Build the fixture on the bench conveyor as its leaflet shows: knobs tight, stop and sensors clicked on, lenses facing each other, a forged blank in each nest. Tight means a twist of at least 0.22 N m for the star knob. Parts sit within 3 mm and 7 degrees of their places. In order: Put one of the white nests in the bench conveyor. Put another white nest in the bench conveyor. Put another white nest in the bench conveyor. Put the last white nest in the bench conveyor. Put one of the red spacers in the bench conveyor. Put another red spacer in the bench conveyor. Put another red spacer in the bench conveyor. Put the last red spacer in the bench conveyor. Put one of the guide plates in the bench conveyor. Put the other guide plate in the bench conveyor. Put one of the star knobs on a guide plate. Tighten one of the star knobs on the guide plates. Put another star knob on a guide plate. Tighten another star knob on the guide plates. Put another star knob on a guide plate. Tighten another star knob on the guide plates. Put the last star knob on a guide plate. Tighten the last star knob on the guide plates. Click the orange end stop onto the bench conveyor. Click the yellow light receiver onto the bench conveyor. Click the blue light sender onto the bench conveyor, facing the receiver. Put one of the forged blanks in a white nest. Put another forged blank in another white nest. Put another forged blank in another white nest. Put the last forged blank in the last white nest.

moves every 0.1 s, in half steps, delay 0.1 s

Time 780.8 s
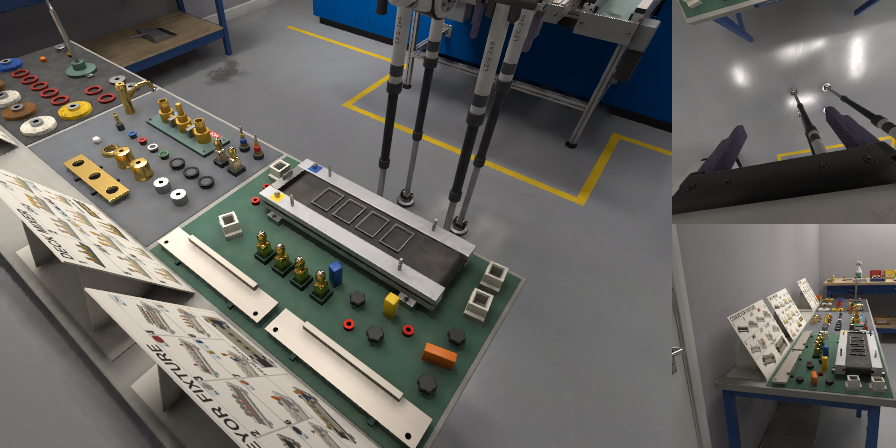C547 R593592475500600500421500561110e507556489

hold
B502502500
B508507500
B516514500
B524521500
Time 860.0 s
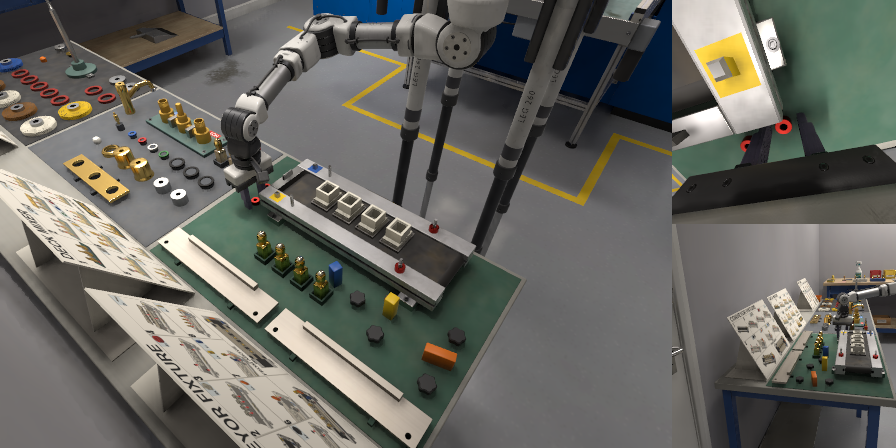C547 R450679437500600500432500426032e494603514

hold
hold
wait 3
R500480500e497482500
R501456502
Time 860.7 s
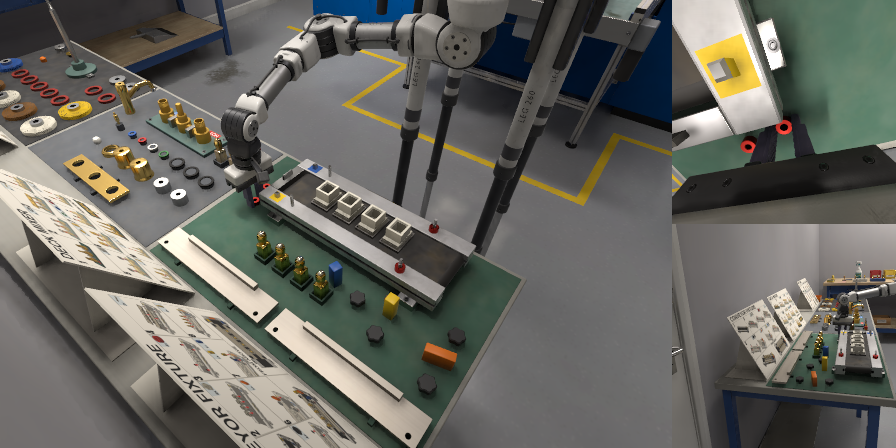C547 R450679436500600500432500426021e494603514

R501432502
R506418501
R514412495502504499500e497454502
R526420485502510499500e496454498
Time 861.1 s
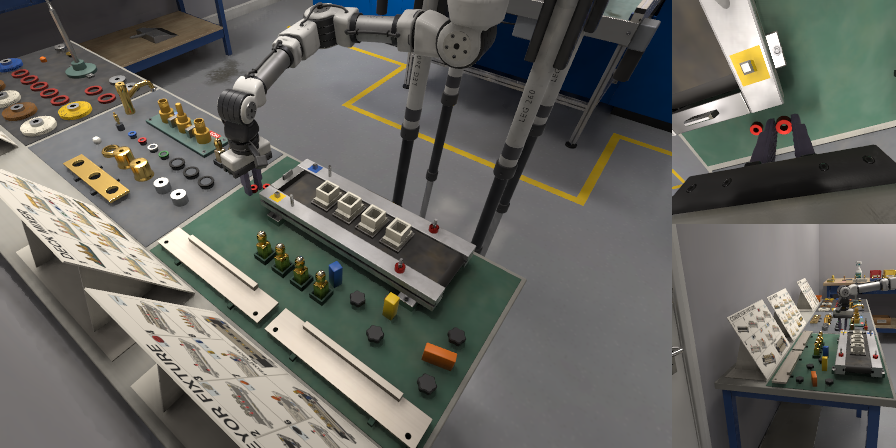C547 R450665437500600500432499426021e494596516

R544440472500514500500e495466494
R558460461500518500500
R568476453500522500500
R572482450499522498500
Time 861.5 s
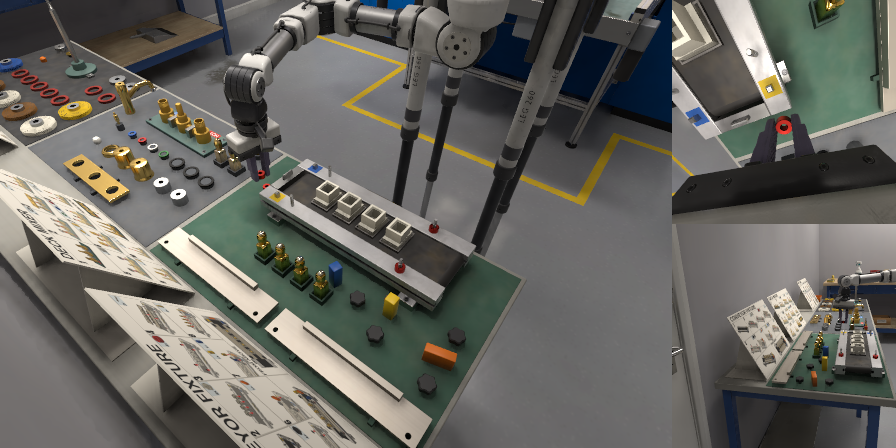C547 R461651430499600500424499435021e492589514

R574492449499518498500e487496473
R568500451500516500500e486494468
R543512467
R517518487
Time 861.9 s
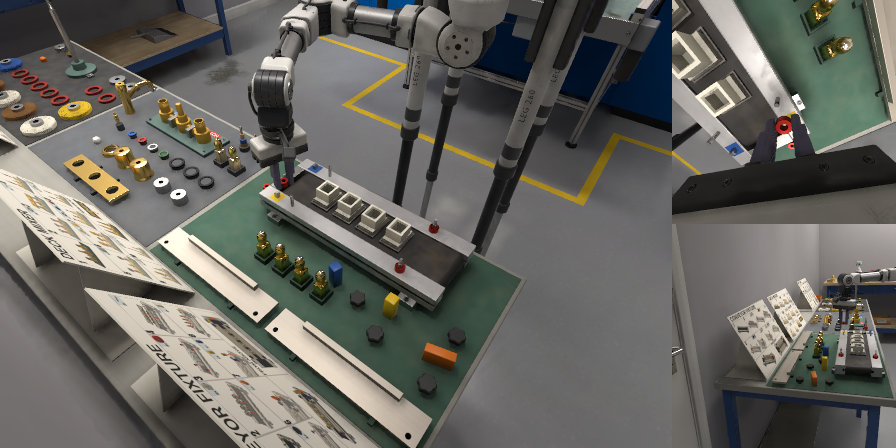C547 R474650420499600500416499445021e490588509

R503512498
R501504502499500498500
hold
R500500500
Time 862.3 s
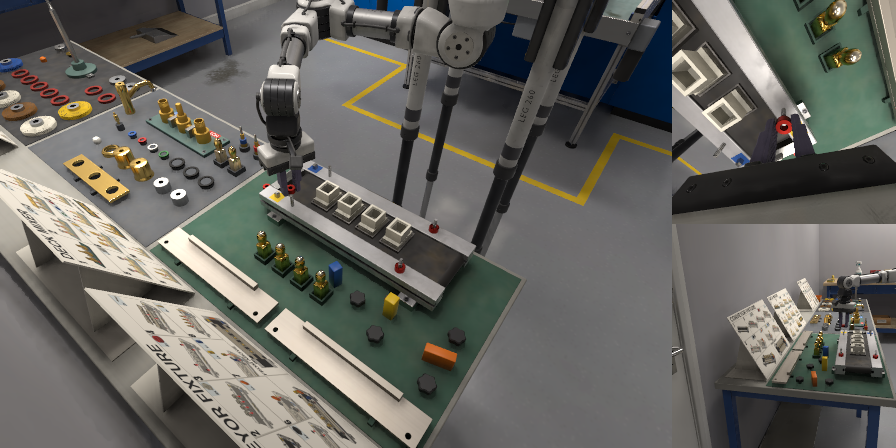C547 R477652419500600500416500446021e490589508

hold
R499502498
R498506501
R498510501
R500512500
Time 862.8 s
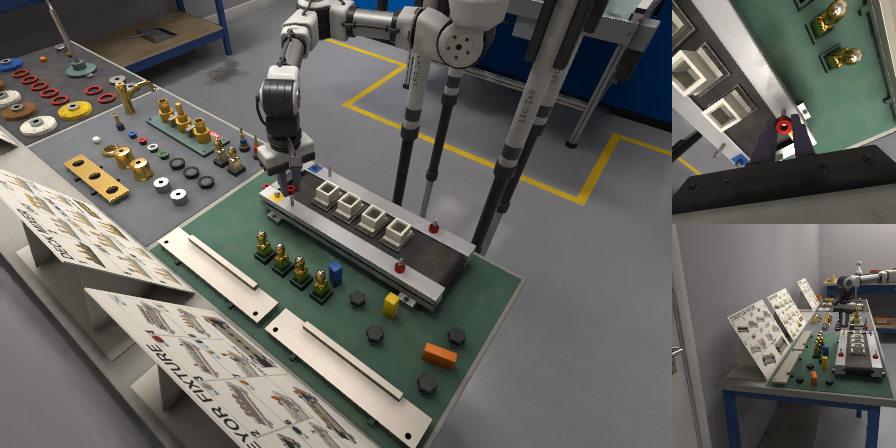C547 R477653419500600500416500446021e490590508

R500514500
R500514500
R499510498
R499508498
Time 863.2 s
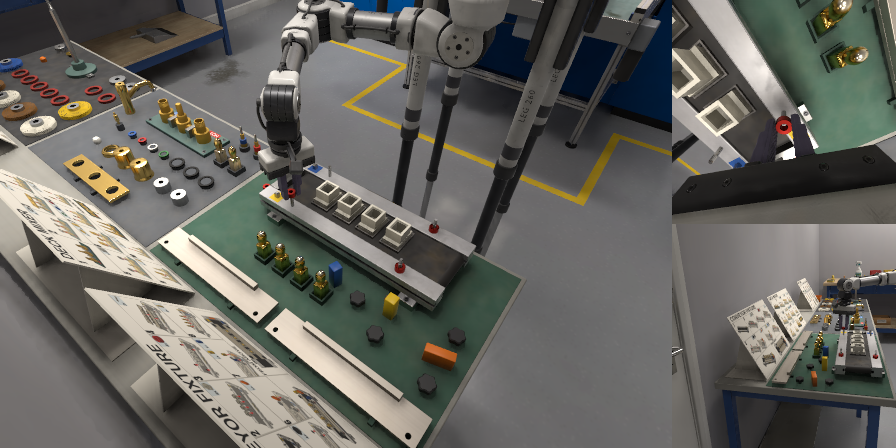C547 R476656419500600500416500446021e490591508

hold
hold
hold
R500510500
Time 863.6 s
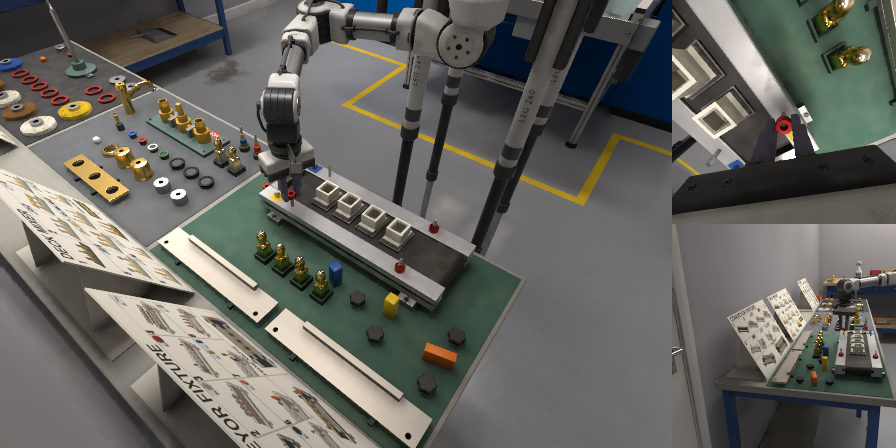C547 R476657419500600500416500446021e490592508

R500518500
R500522500
R500520500
R500522500
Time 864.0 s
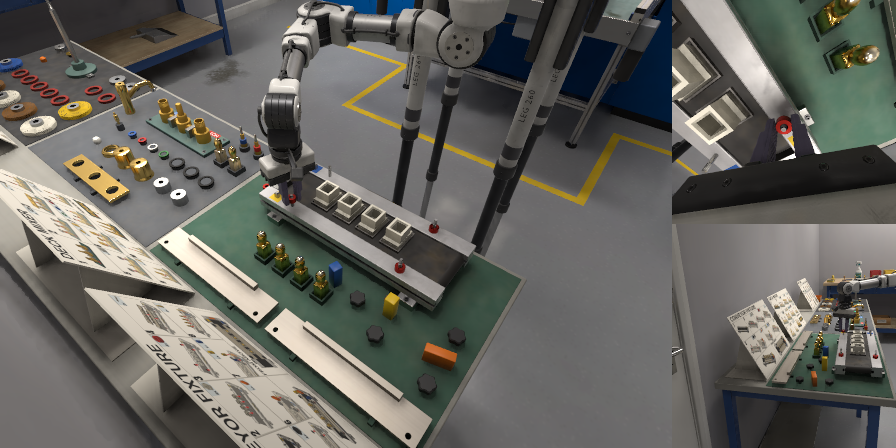C547 R476660419500600500416500446021e490594508

R500520500e499502496
R500512500
R500504500
hold
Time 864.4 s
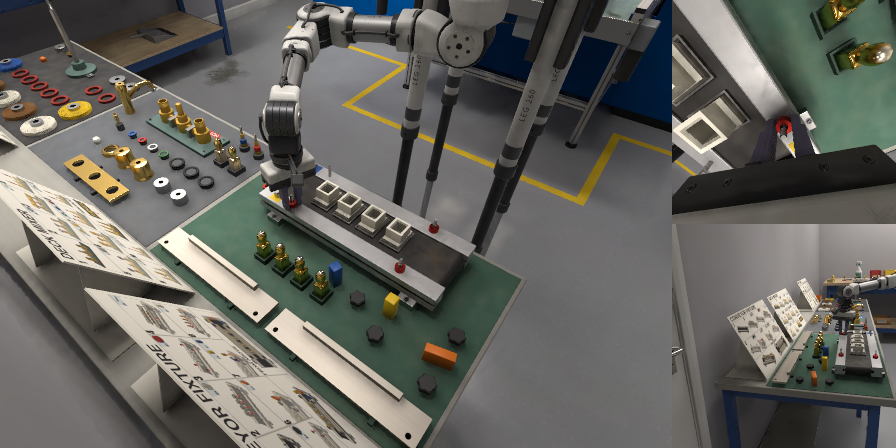C547 R476663419500600500416500446021e490595508

hold
R500498500
R500496500500500500514
hold
hold
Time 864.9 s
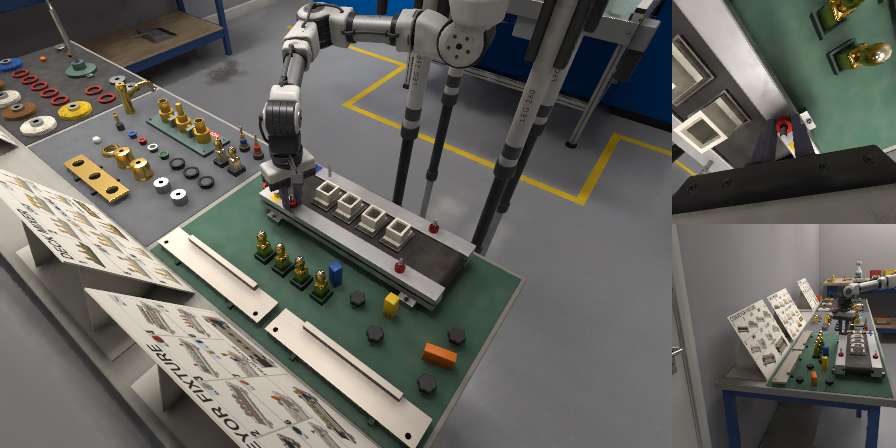C547 R477663419500600500416500446021e490595508

hold
hold
hold
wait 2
R500482500
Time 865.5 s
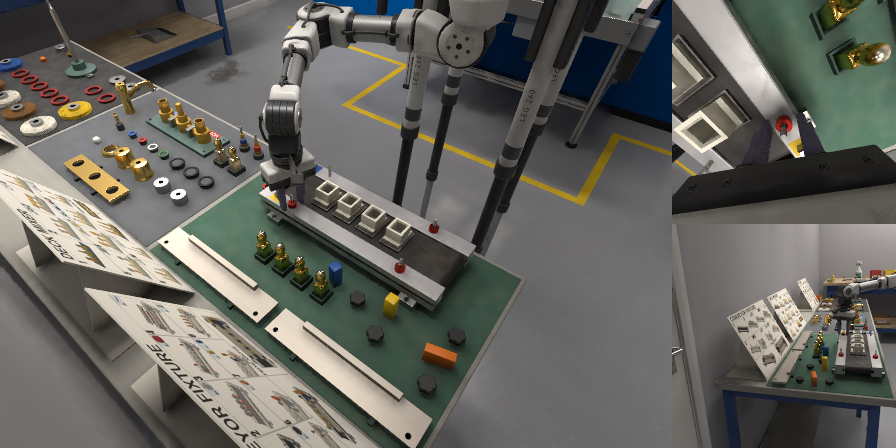C547 R476663419500600500416500446035e490594508

R498462501
R492446509
R483442521
R468458544500504500500
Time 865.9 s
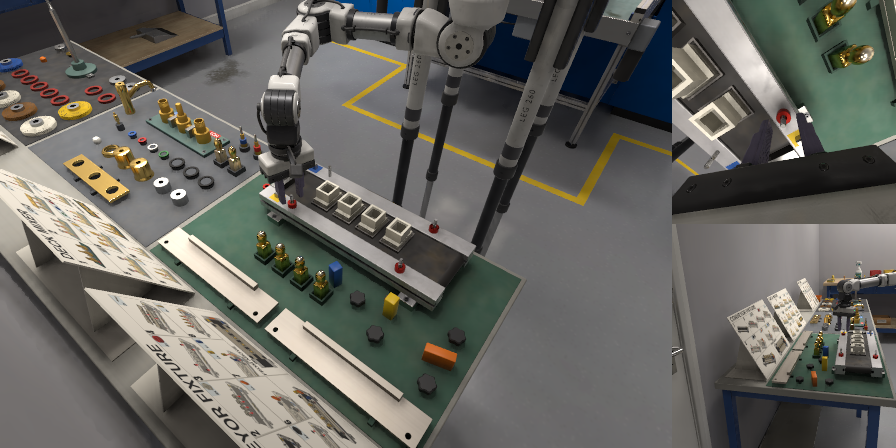C547 R476656419500600500416500446035e490591509

R457480566500508500500e522484549
R451500575502514499500e527492552
R453508576502518499504e526500548
R454512575500520500500e528504547
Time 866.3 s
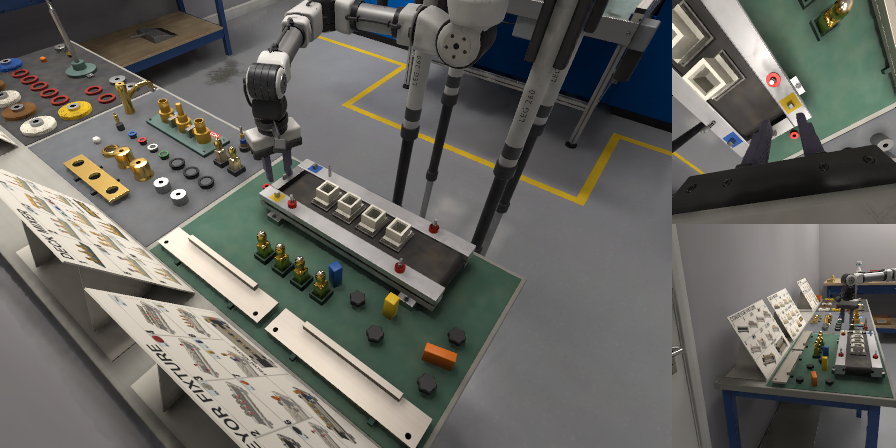C547 R468651432500600500413500451035e495588518

R456514571500522500500
R462530562501520502497
R468550550501518502500
R481558527500512500500
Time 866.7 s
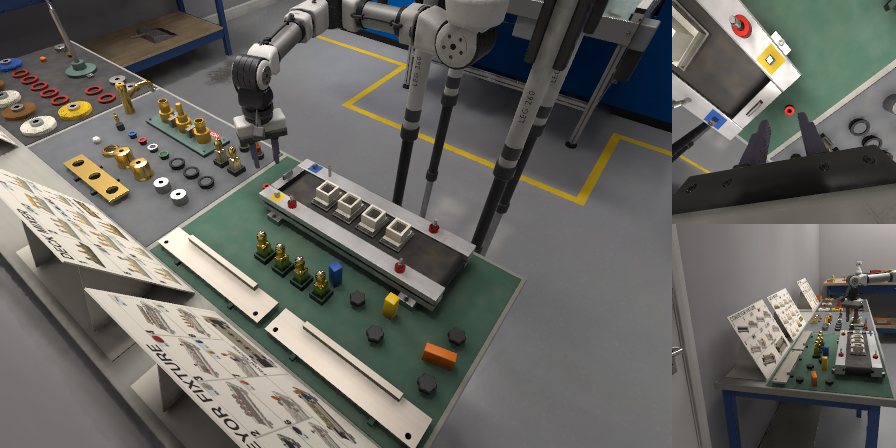C547 R459655447500600500406500465039e500590527

R493556508
R500546500e499518496
R499532498e499508498
R500514500
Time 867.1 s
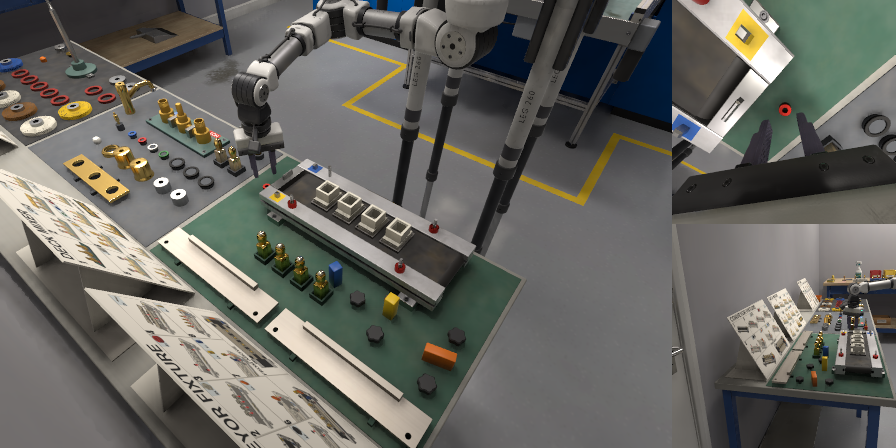C547 R456666450500600500405500470035e501596527

R500504500
R500498500
hold
R502502499
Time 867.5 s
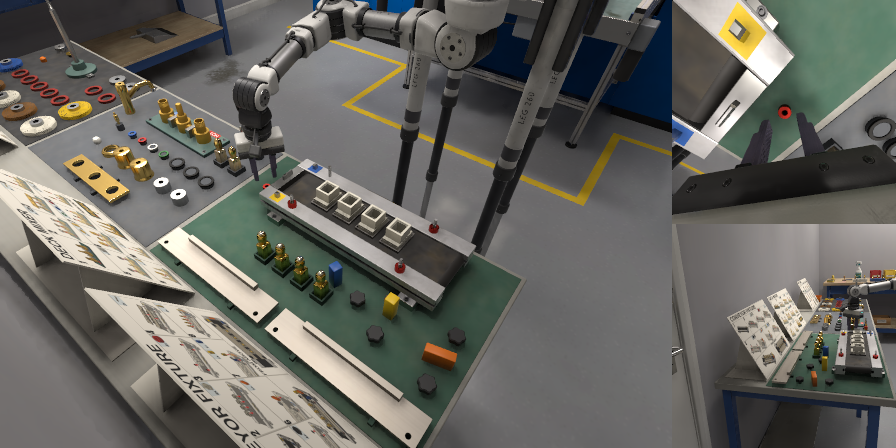C547 R456668450500600500405500470035e501597527

R499514498
R499526498
R499532498
R497532500
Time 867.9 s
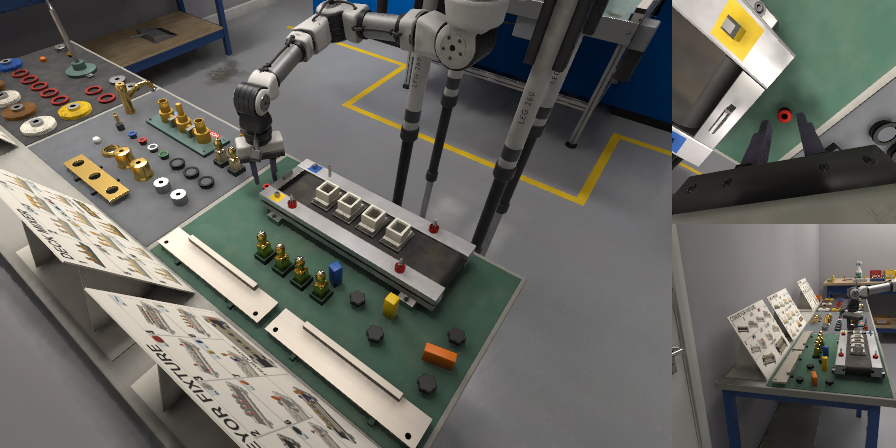C547 R456672450500600500405500470035e501598527

R498532501
R500528500
R500518500
R500506500
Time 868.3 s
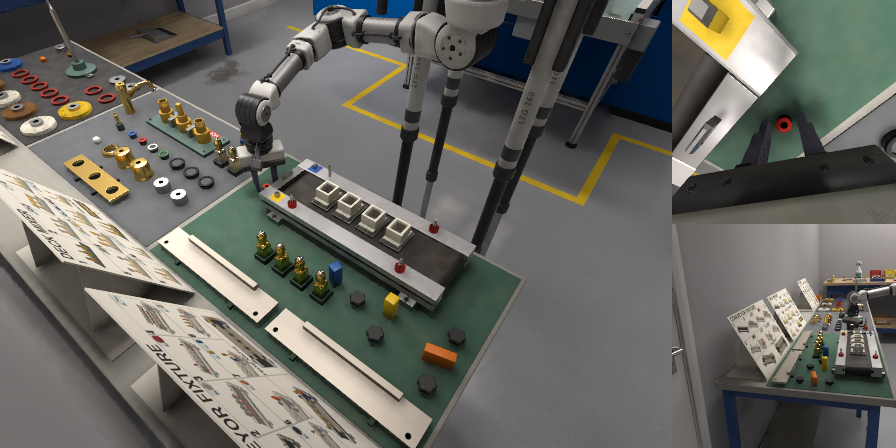C547 R456678450500600500405500470035e501602526

hold
hold
R500500500500500500465
hold
hold
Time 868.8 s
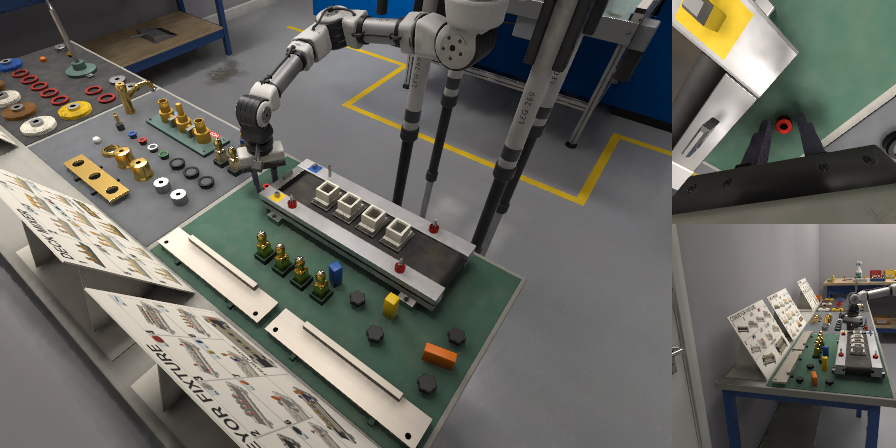C547 R456678450500600500405500470034e501603526

hold
hold
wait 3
R500480500
R500458500
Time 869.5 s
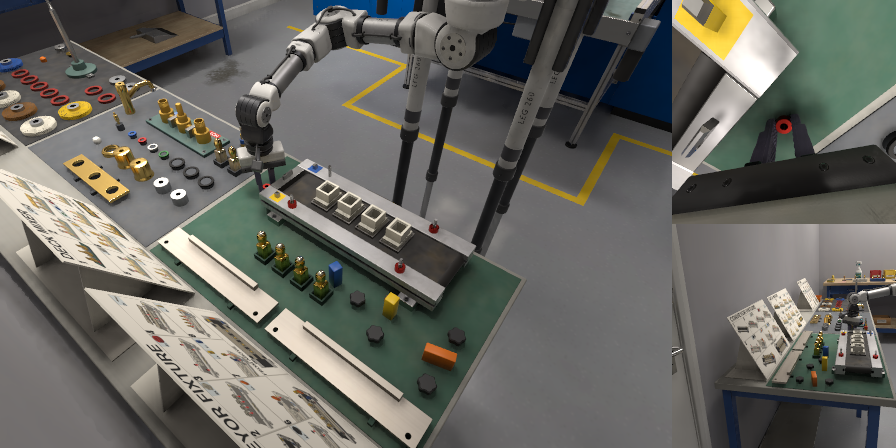C547 R456678450500600500405500470021e501603526

R500434500e498462504
R502422499500502500500e499452506
R512418499500508500500
R528424497500514500500
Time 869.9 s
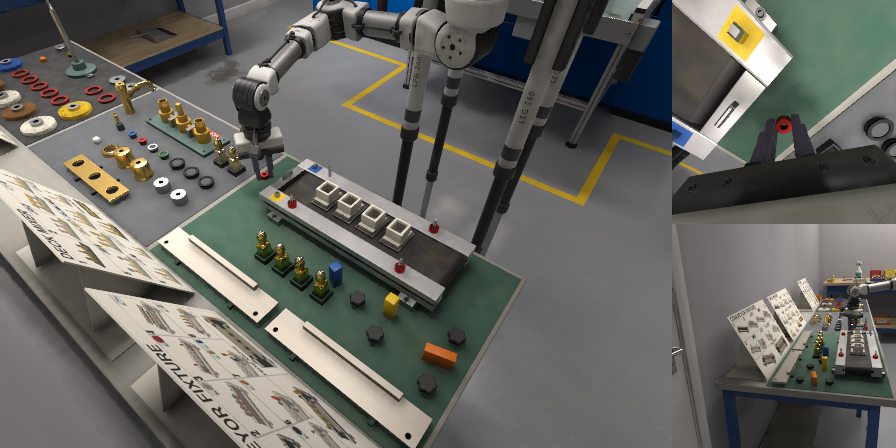C547 R456666450500600500405500470021e501595527

R545444496500520500500
R559464495502526499500
R568482496500530497500e515486519
R572490498499530498500
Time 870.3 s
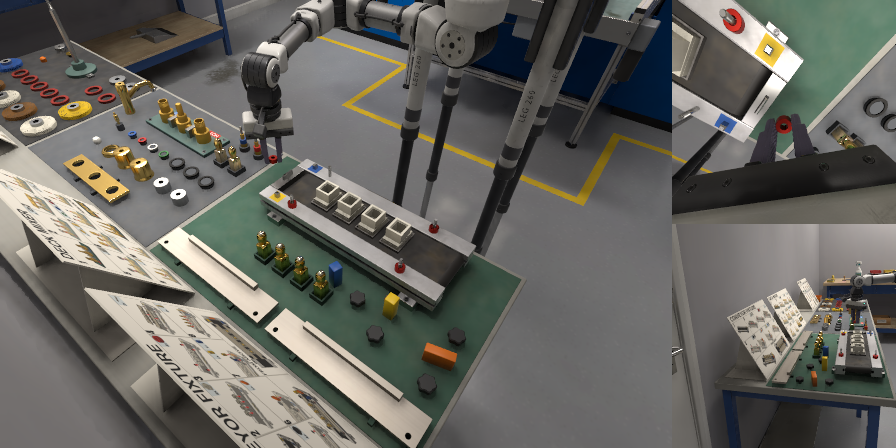C547 R465653449499600500401499484021e503590531

R574492499500530500500
R573492497500530500500
R569492495499530498500
R568492493500530497500e506494508
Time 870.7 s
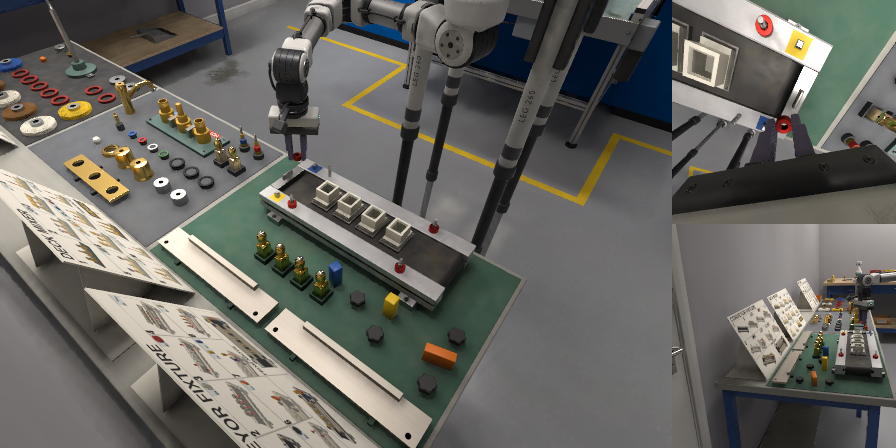C547 R480651448499600500400499507021e507589535

R576498490500530497500e502494503
R577506489500526500500e501500502
R551512494500514500500
R519514498
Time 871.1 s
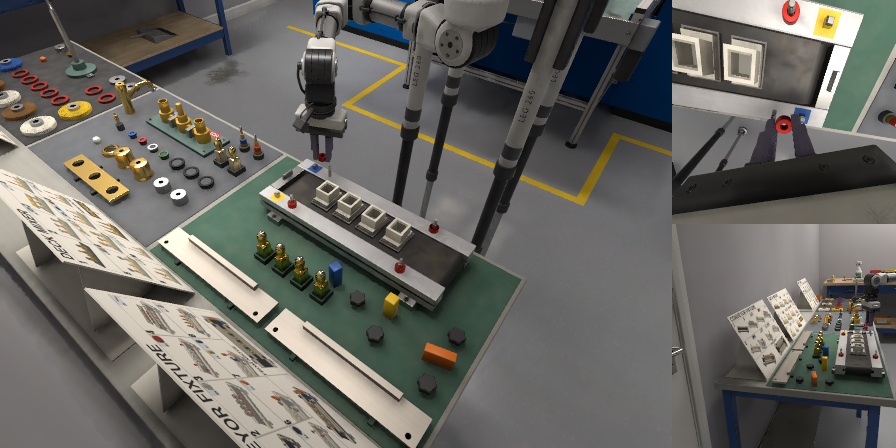C547 R496651446499600500404499528021e508588536

R502510499
hold
R500500500500502500500
hold
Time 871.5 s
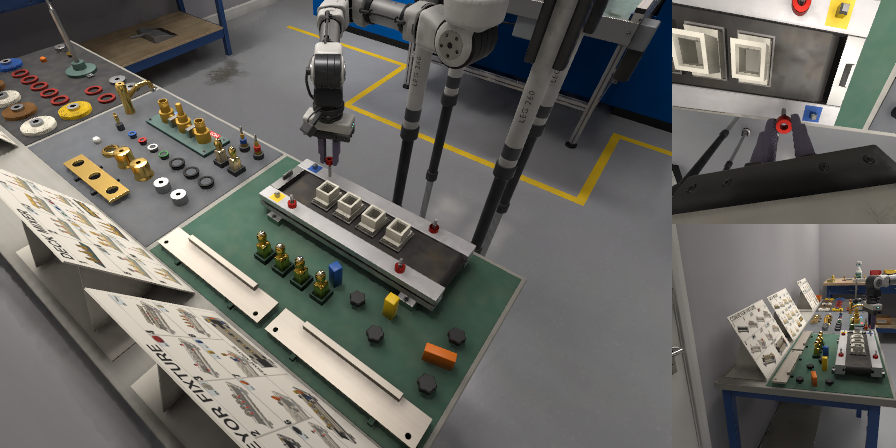C547 R498653446500600500404500529021e508589536

R500500500500500500500
hold
R500502500
R500506500
R499510498
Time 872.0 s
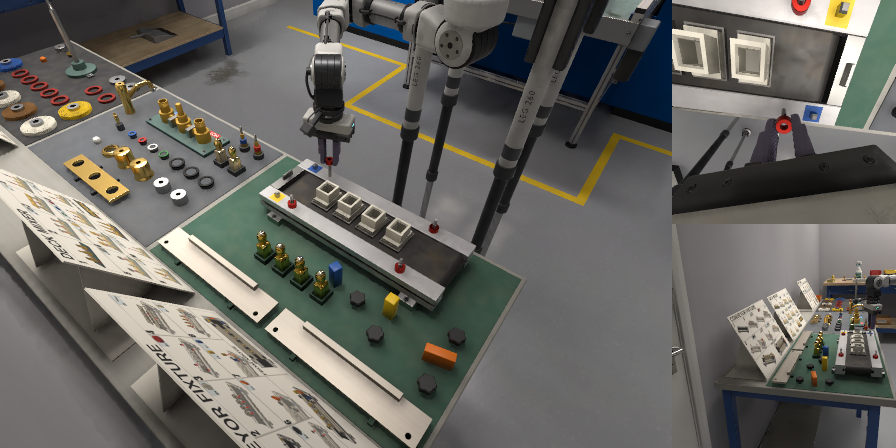C547 R498653446500600500405500530021e508590536

R499512498
R500512500
R500512500
R500510500
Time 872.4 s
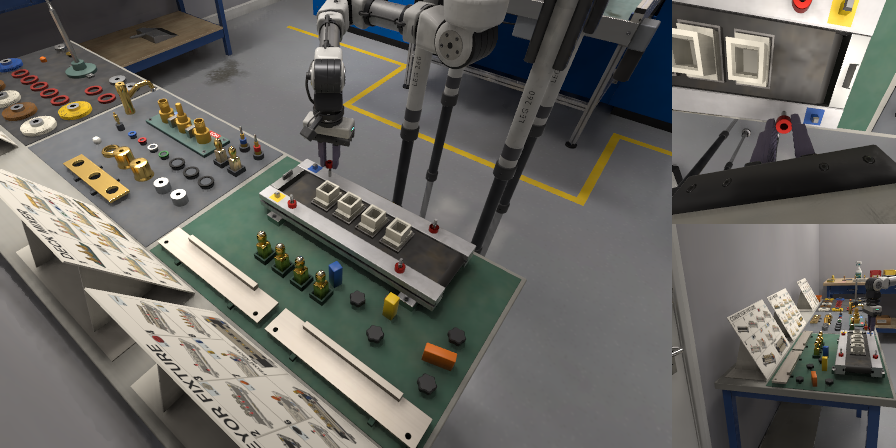C547 R498656446500600500405500530021e508591536

R500506500
hold
R500502500
hold
